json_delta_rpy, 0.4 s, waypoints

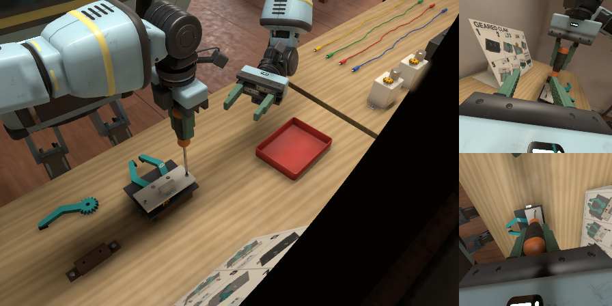R 377 123 203, 0 -1 -100, 99 11 0, 29. L 395 261 197, 42 -91 0, -91 -42 -1, 60. Base. Camera 838 -115 688, -53 42 -74, 60 80 2

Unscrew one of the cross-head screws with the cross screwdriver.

{"right": {"position": {"x": -0.2, "y": 1.7, "z": -2.0}, "rotation": {"roll": 0.2, "pitch": 0.3, "yaw": 44.4}, "grip": 0.00}, "left": {"position": {"x": 0.1, "y": -0.1, "z": 0.0}}}
